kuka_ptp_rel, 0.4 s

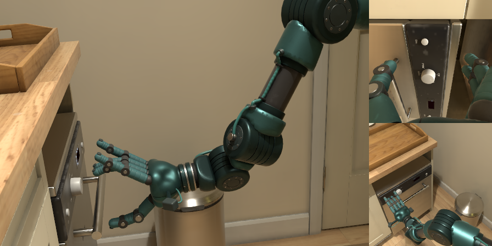R joints 71 84 70 32 -53 29, 185 -865 665, 0 -99 -12, 0 -12 99, 107, tips 0 -65 145, 35 100 132, 12 60 147, -12 60 147, -35 100 132. Camera 1041 -790 1113, -94 10 -34, 12 99 -6

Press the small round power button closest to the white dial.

PTP_REL {A1 -0.17, A2 3.32, A3 -6.03, A4 2.32, A5 -1.87, A6 0.92}
GRIP(88.2)
SET_thumb({thumb_x 0.0, thumb_y 9.5, thumb_z 0.1})
SET_middle({middle_x 0.0, middle_y -6.0, middle_z -0.1})
SET_ring({ring_x 0.0, ring_y -6.0, ring_z -0.1})
